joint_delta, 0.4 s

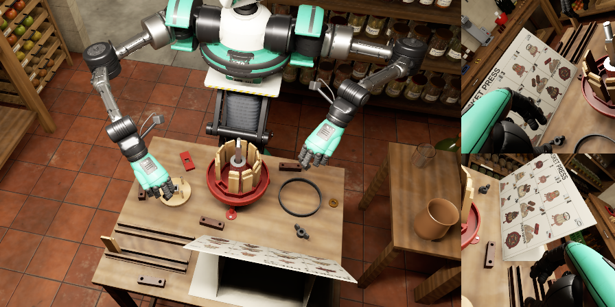R joints 85 46 -77 86 96 -61 -19, 570 -131 205, 0 1 -100, 56 83 1, 26, tips 15 26 125, 23 67 126, 7 67 126, -10 40 66, -21 38 59. L joints 101 87 -83 124 94 -65 7, 424 271 275, 1 0 -100, -85 52 -1, 25, tips 15 -27 125, 24 -67 126, 6 -67 126, -10 -40 66, -22 -39 60. Torso joints 308. Base. Camera 1075 179 1146, -58 -12 -81, -21 98 0

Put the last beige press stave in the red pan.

R527474441377360564743501t500500500i500501500m500500500r500500499l500500500 L501500501500501498500501t500500500i500501500m500500500r500500500l500500500 T499 B500500500
